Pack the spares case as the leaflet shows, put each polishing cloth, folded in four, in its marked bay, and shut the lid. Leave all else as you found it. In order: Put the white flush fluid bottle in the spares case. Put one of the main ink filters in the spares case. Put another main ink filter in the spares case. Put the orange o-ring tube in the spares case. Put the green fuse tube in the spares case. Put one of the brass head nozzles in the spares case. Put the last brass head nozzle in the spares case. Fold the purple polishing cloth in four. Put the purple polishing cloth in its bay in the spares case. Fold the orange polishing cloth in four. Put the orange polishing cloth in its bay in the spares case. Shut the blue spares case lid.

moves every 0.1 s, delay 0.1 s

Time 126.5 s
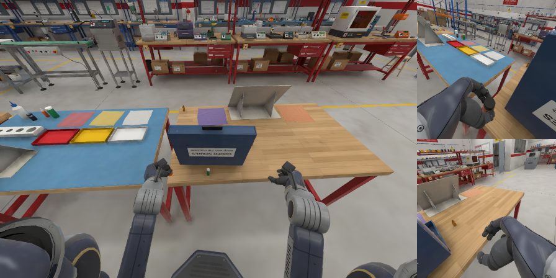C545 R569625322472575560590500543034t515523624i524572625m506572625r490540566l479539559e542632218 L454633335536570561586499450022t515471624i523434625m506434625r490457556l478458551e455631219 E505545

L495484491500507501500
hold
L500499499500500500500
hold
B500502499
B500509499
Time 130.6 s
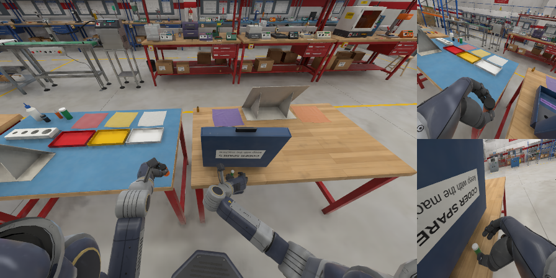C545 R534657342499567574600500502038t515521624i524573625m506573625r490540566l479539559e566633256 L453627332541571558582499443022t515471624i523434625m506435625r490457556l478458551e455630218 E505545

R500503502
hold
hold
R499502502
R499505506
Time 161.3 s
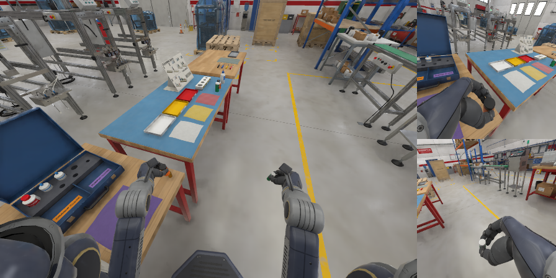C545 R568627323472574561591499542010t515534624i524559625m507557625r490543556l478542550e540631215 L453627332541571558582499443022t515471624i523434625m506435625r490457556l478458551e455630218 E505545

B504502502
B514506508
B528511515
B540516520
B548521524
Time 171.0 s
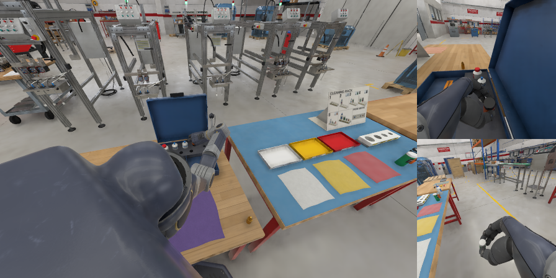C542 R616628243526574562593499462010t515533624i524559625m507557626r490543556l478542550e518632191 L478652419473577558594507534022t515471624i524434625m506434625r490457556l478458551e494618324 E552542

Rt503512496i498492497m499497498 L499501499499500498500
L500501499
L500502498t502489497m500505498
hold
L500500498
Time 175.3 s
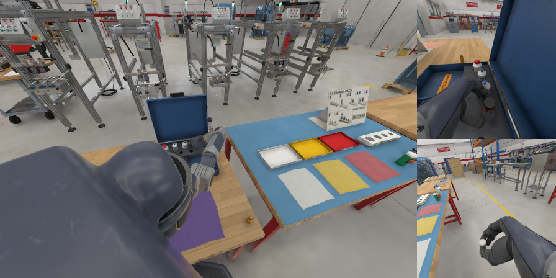C542 R616628244526574562593499462010t514534624i523559625m506557625r490543556l478542550e518632191 L478661419476579557594504534022t516471624i524434625m506435625r490457556l478458551e494618325 E552542

hold
Lt500493498i499505499m500502499
Lt500499500i500501500m500501500
Lt500501500i500499500m500499500
L500499499t500502500i500498500m500497500
Lt500503500i500497500m500497500
hold
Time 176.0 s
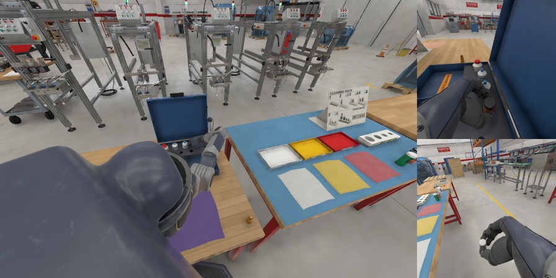C542 R616628244526574562593499462010t514534624i523559625m506557625r490543556l478542550e518632191 L478661419476579557594504534027t516474624i524432626m506432625r490457556l478458551e494618325 E552542

Lr500501502l500501501
Lm500499500r500502504l500501504
Lt499504500i500496500m500495500r500503505l500501503
Lr500501506l501501505
L499498499m500497500l500500503
Lt500502500r500500504l500500503
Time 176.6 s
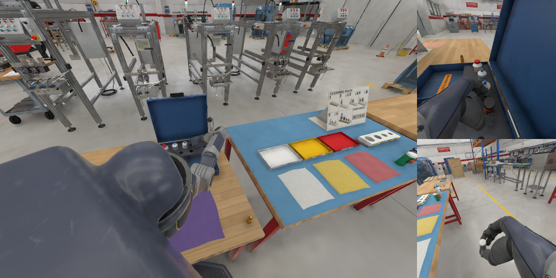C542 R616628244526574562593499462010t514534624i523559625m506557625r490543556l478542550e518632191 L478661419476579557594504534036t515478624i524427626m506427625r490460561l478460555e494618325 E552542

L500496498
L501491496
L502486494r500500501l501500501
L503483491
L505481488
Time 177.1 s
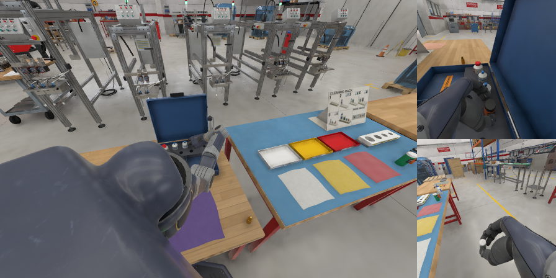C542 R616628243526574562593499462010t514534624i523559625m506557625r490543556l478542550e518632191 L478657418476579557594504534039t515480624i524426626m506426625r490460565l478460558e494619324 E552542

L507481484l500501501
L508480481
L509479480
L510480479
L511482478
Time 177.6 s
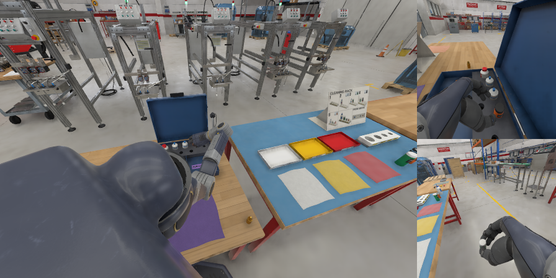C542 R616628244526574562593499462010t514534624i523559625m506557625r490543556l478542550e518632191 L482647409477579557594503534039t515480624i524426626m506426625r490460566l478461559e494623318 E552542

L511485478500502500500
L511489478500508500500
L512491477500513500500
L512493476499515500500
L513494477499515500500
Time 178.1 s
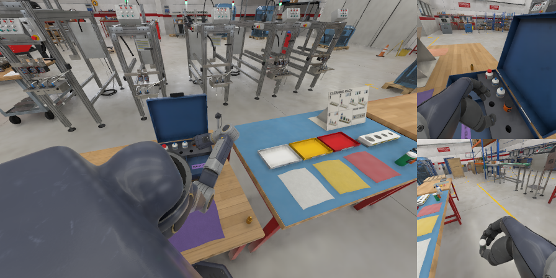C542 R616628244526574562593499462010t514534624i523559625m506557625r490543556l478542550e518632191 L489639398483579559597503523039t515480624i524426626m506426625r490460566l478461559e493629308 E552542

L514495478500515500500
L514495478500515500500
L512495478499515501500
L511494478499515500500
L511495477500515500500
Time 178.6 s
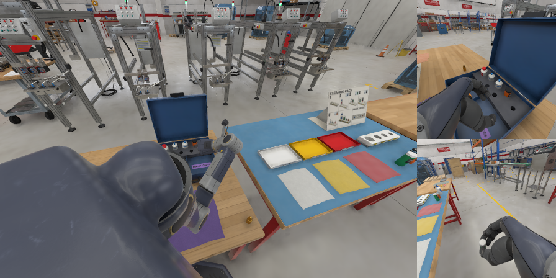C542 R616628244526574562593499462010t514534624i523559625m506557625r490543556l478542550e518632191 L497637386500580560600504494039t515480624i524426626m506426625r490460566l478461559e487634295 E552542

L512494476500515500500
L512493477499515500500
L512493478499515500500
L512494478500515500500
L513495477500514500500
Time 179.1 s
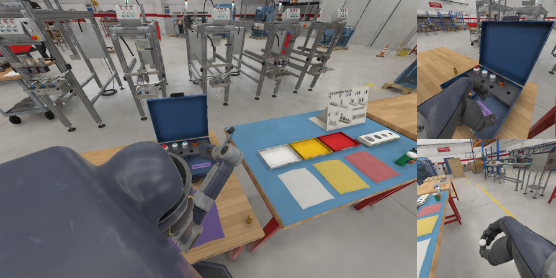C542 R616628244526574562593499462010t514534624i523559625m506557625r490543556l478542550e518632191 L505633373518580557594504465039t515480624i524426626m506426625r490460566l478461559e481637283 E552542

L513495477499515500500
L513495478499515500500
L512496479500515499500
L512497479500515500500
L514496478499515500500
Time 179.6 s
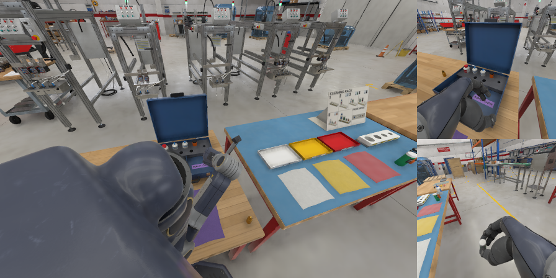C542 R616628244526574562593499462010t514534624i523559625m506557625r490543556l478542550e518632191 L513631361533581549580503440039t515480624i524426626m506426625r490460566l478461559e475637273 E552542

L514495478499515500500
L512496479499515500500
L512496479499515500500
L513495479500515499500
L514495480500515499500
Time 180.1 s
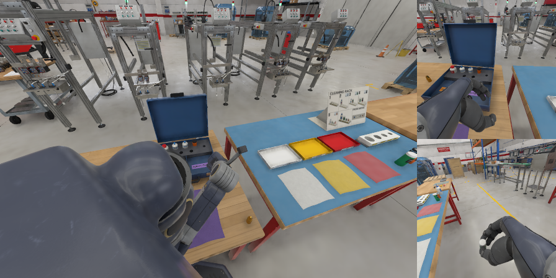C542 R616628244526574562593499462010t514534624i523559625m506557625r490543556l478542550e518632191 L521629349545582536560502420039t515480624i524426626m506426625r490460566l478461559e469635265 E552542

L514495479499515500500
L513495479499515500500
L512495479500516500500
L512495479500516500500
L512495479499515499500
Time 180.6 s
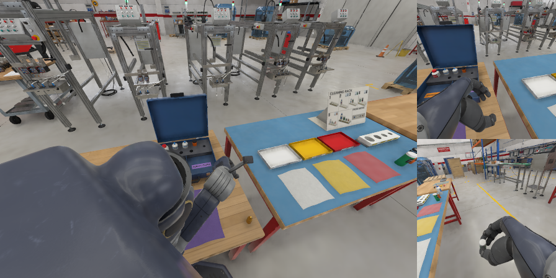C542 R616628244526574562593499462010t514534624i523559625m506557625r490543556l478542550e518632191 L529626337554582521534502406039t515480624i524426626m506426625r490460566l478461559e464633260 E552542

L513495478499515499500
L514494478499515500500
L511495481499513500500
L505498490
L501499497
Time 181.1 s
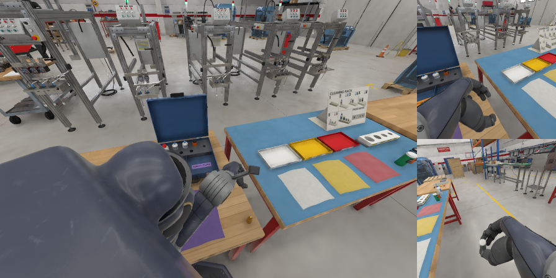C542 R616628244526574562593499462010t514534624i523559625m506557625r490543556l478542550e518632191 L537624326557582504507500400039t515480624i524426626m506426625r490460566l478461559e462633259 E552542

hold
hold
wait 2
L499501500
hold
L499500500
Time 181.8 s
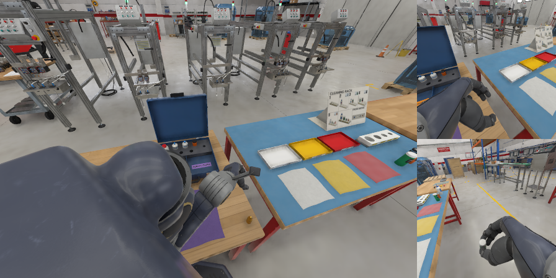C542 R616628244526574562593499462010t514534624i523559625m506557625r490543556l478542550e518632191 L537624325558582503506500400039t515480624i524426626m506426625r490460566l478461559e462633259 E552542

hold
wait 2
B499499504
B497496512
Rt504511497 B494492522
B491489532
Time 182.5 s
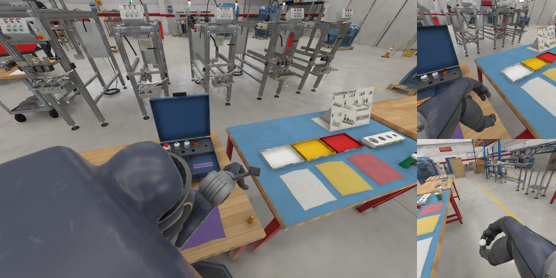C543 R616628244526574562593499462010t514534624i523559625m506557625r490543556l478542550e518632191 L537624325557582503506500400039t515480624i524426626m506426625r490460566l478461559e462633259 E552542

B489485541
B487482550
B485480557
B483478564
B482475569
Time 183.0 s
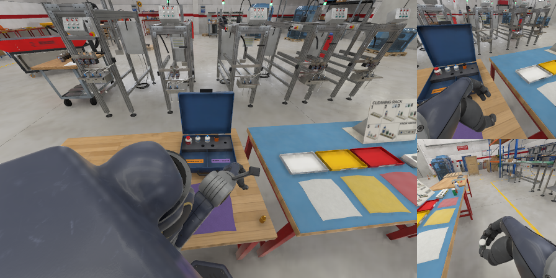C542 R616628244526574562593499462010t516533624i523559625m506557625r490543556l478542550e518632192 L537624325558582503506500400039t515480624i524426626m506426625r490460566l478461559e463632261 E552542

B481473574
B481473576
Rt501512497 B480472578
B480472579
B480472578
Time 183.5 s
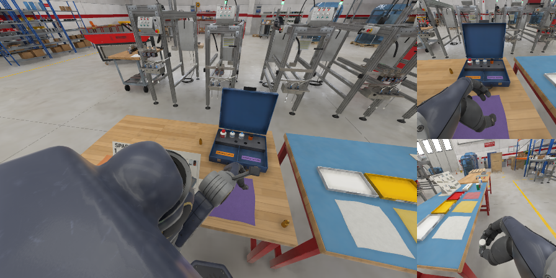C542 R616628244526574562593499462010t515533624i523559625m506557625r490543556l478542550e518632192 L537624325558582503506500400039t515480624i524426626m506426625r490460566l478461559e463633262 E552542

B481473575
B482474571
B483476567
B484478561
B486481554
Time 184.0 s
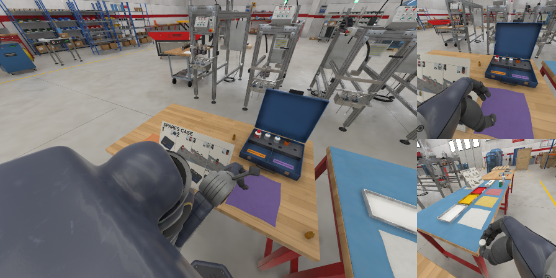C542 R616628244526574562593499462010t515534624i523559625m506557625r490543556l478542550e518632192 L537624325558582503506500400039t515480624i524426626m506426625r490460566l478461559e463633262 E552542

B488484546
B490487538
B492491528
B495494518
B498497508
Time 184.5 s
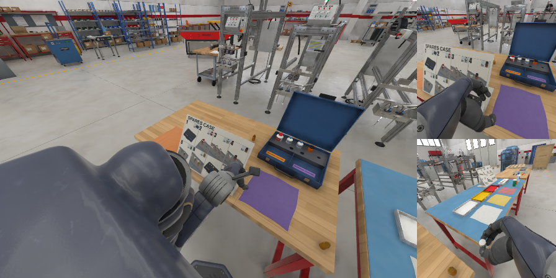C542 R616628244526574562593499462010t515534624i523559625m506557625r490543556l478542550e518632192 L537624325558582503506500400039t515480624i524426626m506426625r490460566l478461559e462633260 E552542

B502499506
B506501513
B511501525
B515501536
B520501546
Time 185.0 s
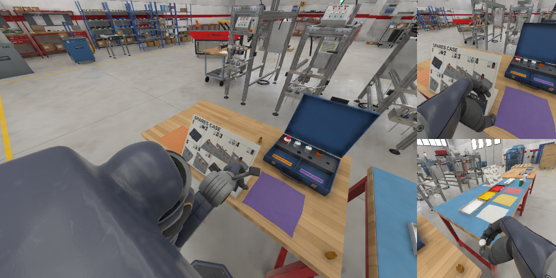C542 R616628244526574562593499462010t515534624i523559625m506557625r490543556l478542550e518632191 L537624325558582503506500400039t515480624i524426626m506426625r490460566l478461559e462633259 E552542

B523502554
B526502562
B529503569
B531503573
B532503576
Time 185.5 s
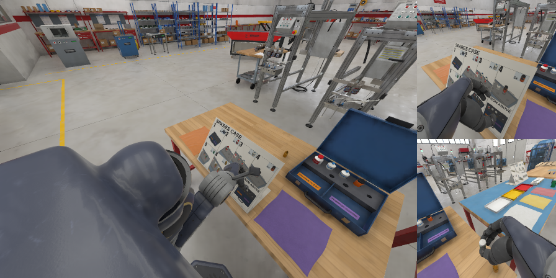C542 R616628244526574562593499462010t515534624i523559625m506557625r490543556l478542550e516632190 L537624325558582503506500400039t515480624i524426626m506426625r490460566l478461559e461633259 E552542

B533504577
B533504576
B531503574
B530503571
B528503565
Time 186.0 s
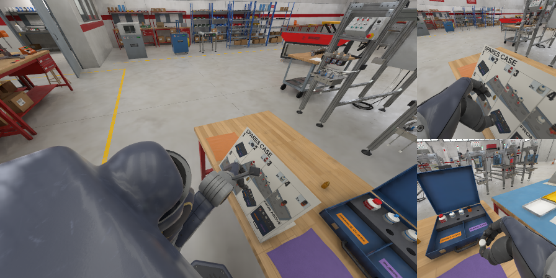C542 R616628244526574562593499462010t515534624i523559625m506557625r490543556l478542550e516632189 L537624325557582503506500400039t515480624i524426626m506426625r490460566l478461559e461633259 E552542

B524502557
B520501549
B517501540
B513501530
B508501518
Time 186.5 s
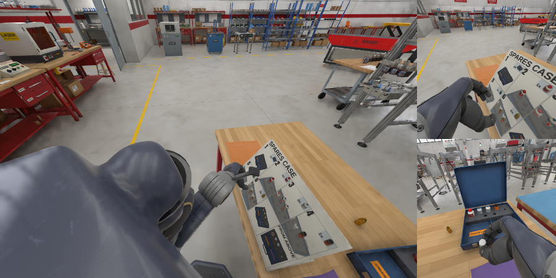C542 R616628244526574562593499462010t515534624i523559625m506557625r490543556l478542550e517632190 L537624325558582503506500400039t515480624i524426626m506426625r490460566l478461559e461632258 E552542

B503500507
hold
hold
hold
hold
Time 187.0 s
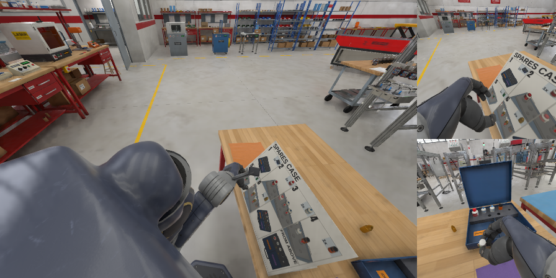C542 R616628244526574562593499462010t515534624i523559625m506557625r490543556l478542550e518632192 L537624325558582503506500400039t515480624i524426626m506426625r490460566l478461559e462632259 E552542

hold
hold
hold
hold
E493500
E475500
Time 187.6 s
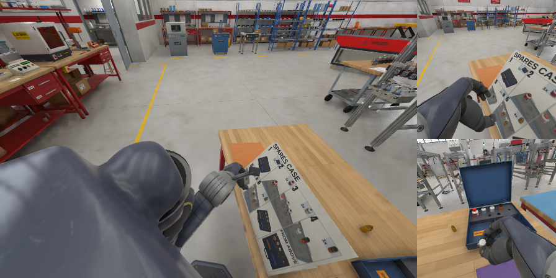C542 R616628244526574562593499462010t515534624i523559625m506557625r490543556l478542550e518632191 L537624325558582503506500400039t515480624i524426626m506426625r490460566l478461559e462633259 E552542

E447500
E416500
E387500
E365500
E350500
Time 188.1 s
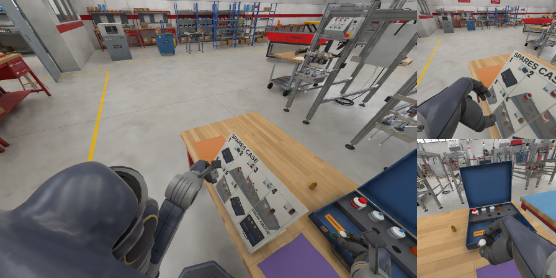C542 R601628286500574567600499501010t515534624i523559625m506557625r490543556l478542550e531632200 L497624331552582525544500410039t515480624i524426626m506426625r490460566l478461559e453633241 E530542

E344500
E348500
E361500
E382500
E410500
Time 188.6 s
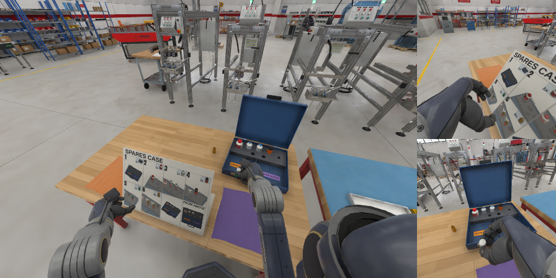C542 R528628341451574546568499573010t515534624i523559625m506557625r490543556l478542550e543632231 L424624296517582555595500470039t515480624i524426626m506426625r490460566l478461559e459633202 E483542

E443500
hold
hold
hold
hold
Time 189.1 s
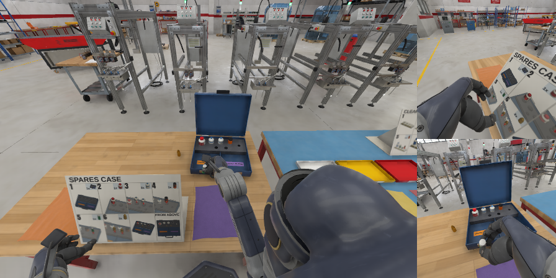C542 R498628344441574532547499588010t515534624i523559625m506557625r490543556l478542550e541632241 L409624274503582558600500496039t515480624i524426626m506426625r490460566l478461559e467633192 E468542

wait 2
R513502513500500499500
R525504528500499499500
R529505534500499499500
R529506535500499498500
R529506533501499498500
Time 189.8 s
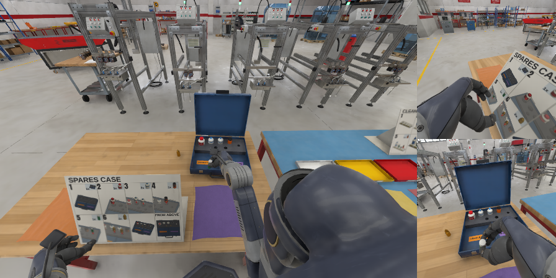C542 R507630354442575531546499589010t515534624i523559625m506557625r490543556l478542550e539635250 L409624274503582558600500496039t515480624i524426626m506426625r490460566l478461559e467633192 E468542

R530506532501499498500
R530506532
R529506532500500498500
R528506531500499498500
R528506531501499498500
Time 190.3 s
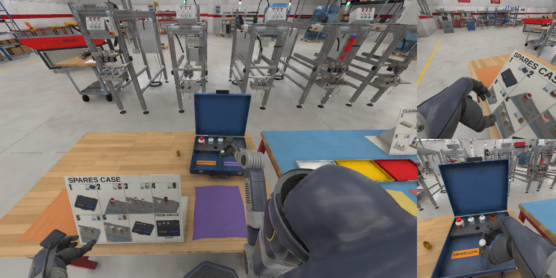C542 R522634373444577530544497590010t515534624i523559625m506557625r490543556l478542550e541637266 L409624274503582558600500496039t515480624i524426626m506426625r490460566l478461559e467633192 E468542

R529506531501500498500
R530506531501500498500
R529505533501499498500
R529503534500500498500
R526504532500500498500e516490529
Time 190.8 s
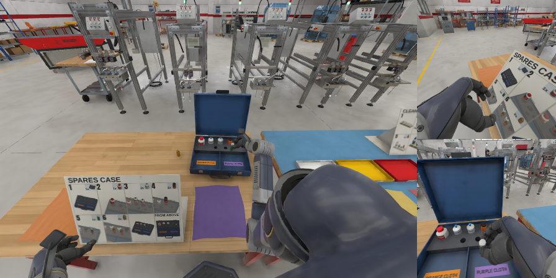C542 R538637391446579530542495591010t514534624i523559625m506557625r490543556l478542550e546635283 L409624273502582558600500496039t515480624i524426626m506426625r490460566l478461559e467632192 E468542

R524506530501500498500
R519508526
R514509523
R512510520
R509510518
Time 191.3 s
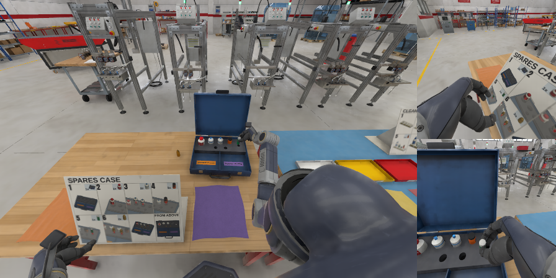C542 R550642407447580529541494591010t514534624i523559625m506557625r490543556l478542550e552630296 L409624273502582558600500496039t515480624i524426626m506426625r490460566l478461559e467632191 E468542

R507510516
R505510513
R503510508
R502510504
R500509501
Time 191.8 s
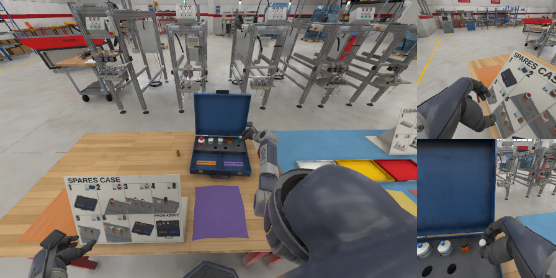C542 R554648416447580529541494591010t514534624i523559625m506557625r490543556l478542550e554626302 L409624273502582557600500496039t515480624i524426626m506426625r490460566l478461559e467632191 E468542

R499508499
R499507498
R500506499t503512496i499493498m500497498
R500504499
hold
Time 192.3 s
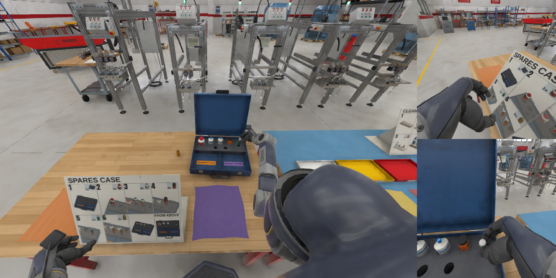C542 R554653417447580530542494591010t515534624i524559625m506557625r490543556l478542550e554626302 L409624273502582557600500496039t515480624i524426626m506426625r490460566l478461559e467632191 E468542

hold
hold
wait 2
R498498498
hold
R499498498
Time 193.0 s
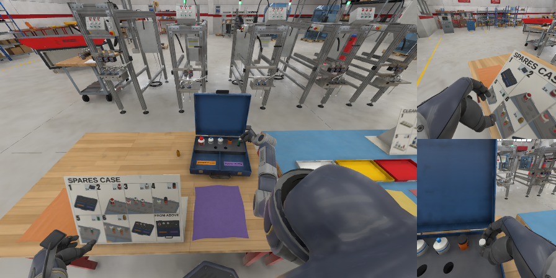C542 R554653416447580530542494591010t515534624i524560626m506558625r490543556l478542550e554627302 L409624273502582557600500496039t515480624i524426626m506426625r490460566l478461559e467632191 E468542

hold
hold
R501501500499500499500i498491497
R502502502498500498500
R501502502498499499500
R500502500
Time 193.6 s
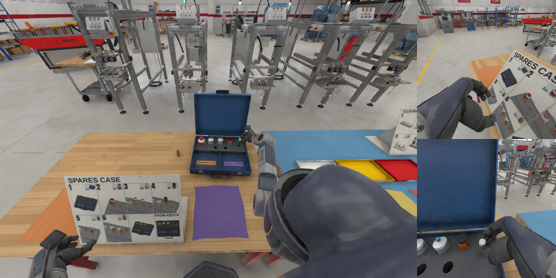C542 R554654417449581528542495591010t515534624i524560626m506558625r490543556l478542550e554626303 L409624273502582557600500496039t515480624i524426626m506426625r490460566l478461559e467632191 E468542

hold
hold
hold
R500499499
R500500499
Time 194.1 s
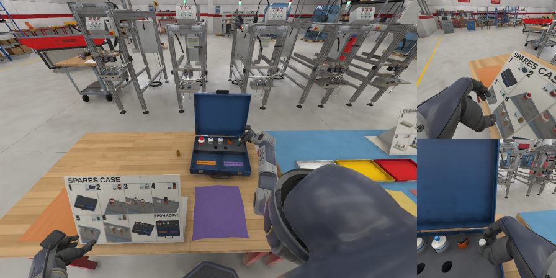C542 R554655417448581527541495591010t515534624i524560626m506558625r490543556l478542550e554626303 L409624273502582557600500496039t515480624i524426626m506426625r490460566l478461559e467632191 E468542

R500500499
R500500499
R500501499
hold
R500501498
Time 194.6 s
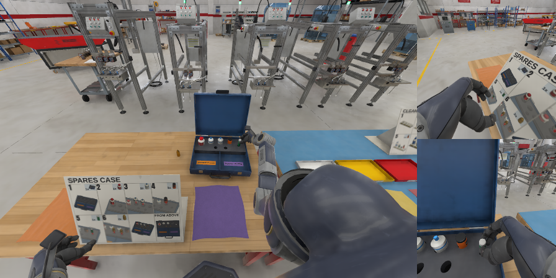C542 R555656417448581527541495591010t515534624i524560626m506558625r490543556l478542550e554626303 L409624273502582557600500496039t515480624i524426626m506426625r490460566l478461559e467632191 E468542

R500501498
R500502498
R499502499
R499503499
R500503499t501511497m500498500
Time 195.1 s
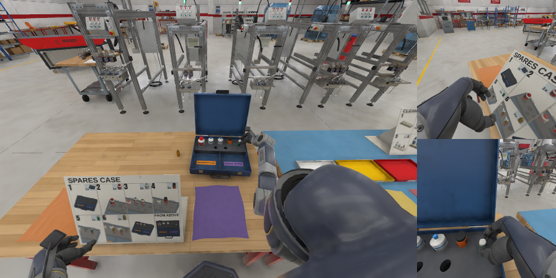C542 R554657417448581527541495591009t515534624i524560626m506557624r490543556l478542550e554626303 L409624273502582557600500496039t515480624i524426626m506426625r490460566l478461559e467632191 E468542

R500502499
R500502498
R499502498
R500503499
R500503500
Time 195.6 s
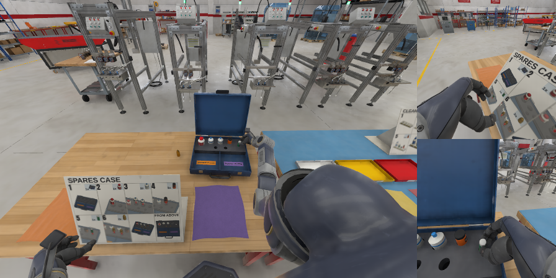C542 R555659417448581527541495591009t514535624i524560625m506557625r490543556l478542550e554626303 L409624273502582557600500496039t515480624i524426626m506426625r490460566l478461559e467632191 E468542

hold
R499500499
R500500498
R500501498
R500501499
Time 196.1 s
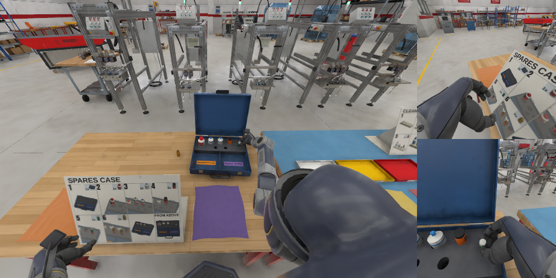C542 R555661417448581527541495591009t514535624i524560625m506557625r490543556l478542550e554626303 L409624273502582557600500496039t515480624i524426626m506426625r490460566l478461559e467632191 E468542

R500501499
R499500499
R499501498
hold
R500502498t503511496
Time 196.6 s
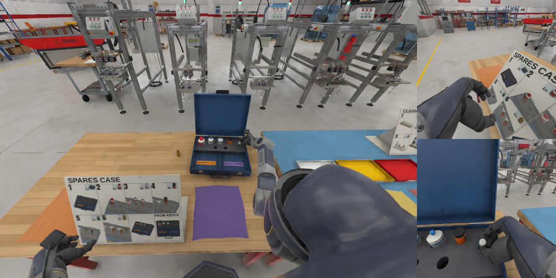C542 R555662417448581527541495591009t514535624i524560625m506557625r490543556l478542550e554626303 L409624273502582557600500496039t515480624i524426626m506426625r490460566l478461559e467632191 E468542

R500503499
R500499499
hold
hold
hold
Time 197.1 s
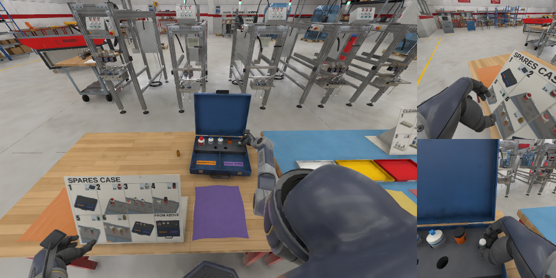C542 R555662417448581527541495591009t515535624i524560626m506557625r490543556l478542550e554626303 L409624273502582557600500496039t515480624i524426626m506426625r490460566l478461559e467632191 E468542

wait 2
Rt502509497
Rt501504499i499496499m500499500
R500498499t500499500i500501500m500501500
Rt500498500i500502500m500502500
Rt500497500i500503500m500504500
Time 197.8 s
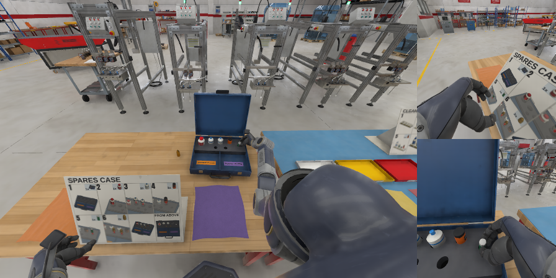C542 R555662417448581527541495591011t514533624i524561626m506557625r490543556l478542550e554626303 L409624273502582557600500496039t515480624i524426626m506426625r490460566l478461559e467632191 E468542

Ri500503500
Ri500502500m500504500r500500501l500500501
Rm500503500r500500503l500498503
Rt501498500i500501500m500504500r500499504l501497504
Rt501495501i500504500m500506500r500498507l500499504
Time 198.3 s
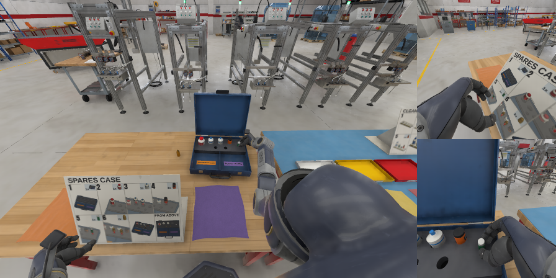C542 R555662417448581527541495591018t514531624i524564626m506563625r490543558l478541552e554626303 L409624273502582557600500496039t515480624i524426626m506426625r490460566l478461559e467632191 E468542

R499498499l500500503
Rt500497500r499500503l500500502
Rr500500502l501500502
hold
R500498499l500500502
R501492498r500499501l500500502
